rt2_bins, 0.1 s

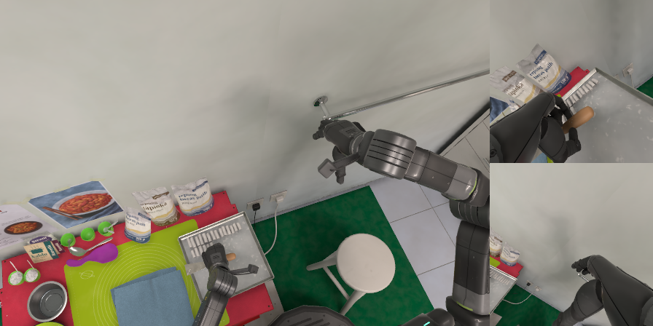R 503 -35 657, 0 0 -100, 100 0 0, 96, tips 15 -12 123, 21 106 124, 4 106 125, -13 107 122, -28 104 102. L 478 250 76, 0 0 -100, -100 5 0, 7, tips 18 -31 107, 18 -61 109, 6 -45 63, -10 -42 56, -22 -42 51. Camera 212 286 1410, 40 -16 -90, -33 -94 2

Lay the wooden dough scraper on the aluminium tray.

0 128 128 128 128 128 128 0 128 128 128 128 128 128 128 128 128 128 128 128 128 128 128 125 117 118 128 128 130 255 128 128 128 128 128 128 128 128 128 128 128 128 128 128 128
